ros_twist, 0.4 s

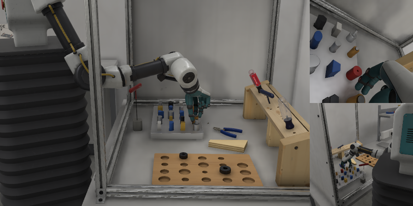R 514 -275 836, 5 -4 -100, 79 61 2, 30, tips 15 24 124, 24 69 126, 6 69 125, -10 41 65, -21 39 59. Base. Camera -103 -1399 1315, 36 88 -32, 93 -38 -1

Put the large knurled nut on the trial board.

twist: {linear: {x: -0.011, y: -0.037, z: 0.088}, angular: {x: 0.01, y: 0.01, z: -0.16}}
gripper: {position: 0.030}
thumb: {thumb_x: 0.000, thumb_y: 0.000, thumb_z: 0.000}
index: {index_x: 0.000, index_y: 0.000, index_z: 0.000}
middle: {middle_x: 0.000, middle_y: 0.000, middle_z: 0.000}
ring: {ring_x: 0.000, ring_y: 0.000, ring_z: 0.000}
little: {little_x: 0.000, little_y: 0.000, little_z: 0.000}
cmd_vel: {linear: {x: 0.000, y: 0.000}, angular: {z: 0.000}}
